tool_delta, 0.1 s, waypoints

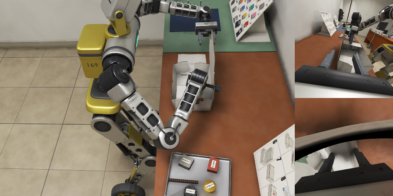R 146 1132 1034, 3 92 38, -6 39 -92, 61. L 224 1057 1323, -6 18 -98, -100 2 6, 56. Base. Camera 1221, -6 74 67, 100 7 0

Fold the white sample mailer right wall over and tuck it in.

R500501502498500501499 L482528520501497501491 B500500500
